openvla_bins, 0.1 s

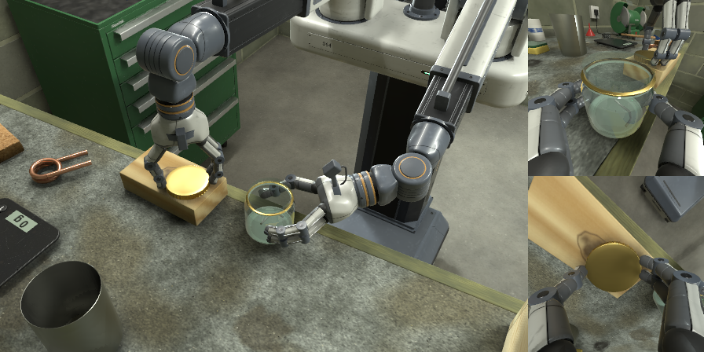R -135 1 844, 2 72 69, 98 -17 14, 72, tips 0 -49 145, 12 40 146, -12 41 146. L 12 63 808, -97 25 7, -13 -69 72, 76, tips 0 48 145, 12 -46 146, -12 -45 146. Camera 645, -1 -72 -69

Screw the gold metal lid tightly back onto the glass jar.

128 127 127 128 128 128 116 128 128 128 128 128 128 128 128 128 128 128 128 128 128 128 124 128 128 128 128 128 128 128 128 128
